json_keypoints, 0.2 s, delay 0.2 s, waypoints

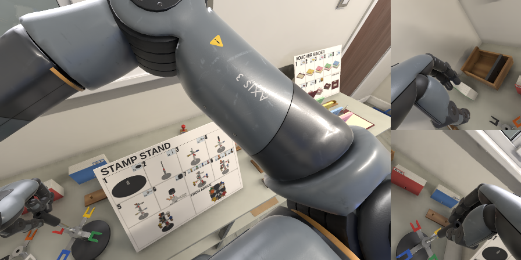R 380 193 249, 3 -1 -100, 98 -17 3, 8, tips 17 33 123, 24 58 124, 6 59 124, -14 43 56. L 468 425 275, 0 -1 -100, -50 -86 0, 47, tips 17 -15 123, 26 -78 125, 6 -79 125, -13 -40 67. Base. Camera 121 -40 621, 61 -35 -72, -49 -87 0
{"right": {"points": [376.2, 195.1, 368.9, 366.2, 195.9, 248.5, 394.0, 191.0, 249.4], "thumb": [16.9, 33.5, 123.4], "index": [24.5, 57.7, 124.3], "middle": [5.6, 58.5, 124.5], "ring": [-13.5, 42.6, 56.2]}, "left": {"points": [467.9, 425.8, 395.4, 451.3, 396.1, 275.5, 485.1, 454.0, 275.2], "thumb": [17.2, -14.8, 123.2], "index": [26.4, -78.1, 124.7], "middle": [5.6, -78.7, 124.8], "ring": [-13.1, -40.2, 66.5]}, "base": [0.0, 0.0, 0.000]}

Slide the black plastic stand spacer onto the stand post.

{"right": {"points": [375.2, 195.3, 363.9, 369.2, 195.5, 243.6, 388.8, 192.0, 244.3], "thumb": [18.8, 48.3, 118.5], "index": [24.0, 51.5, 122.3], "middle": [5.6, 50.9, 120.9], "ring": [-13.4, 42.2, 56.2]}, "left": {"points": [467.6, 425.7, 395.5, 450.7, 395.5, 275.6, 485.0, 454.4, 275.3], "thumb": [17.3, -14.8, 123.2], "index": [26.1, -78.8, 124.6], "middle": [5.6, -78.6, 124.9], "ring": [-13.3, -40.2, 66.7]}, "base": [0.2, 0.0, 0.001]}
